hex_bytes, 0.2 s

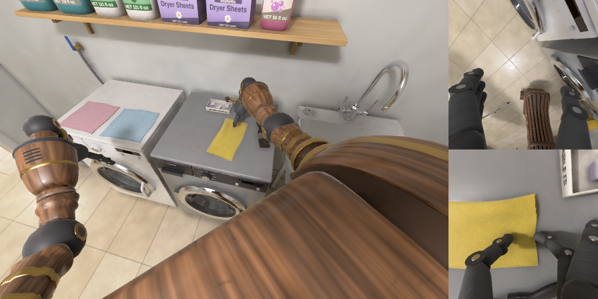R 68 656 726, -19 98 5, 34 2 94, 35, tips 0 -27 145, 23 101 131, 0 26 147, -23 98 133. L -534 585 362, 0 100 0, 86 0 51, 126, tips 0 76 145, 23 -74 147, 0 -74 147, -23 -74 147. Camera 675, 0 78 62, 100 0 0

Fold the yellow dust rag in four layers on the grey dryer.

800800800800800800CC08008208008008008008007E1800800800800800800800800800800000800800800800800800800800800800800800
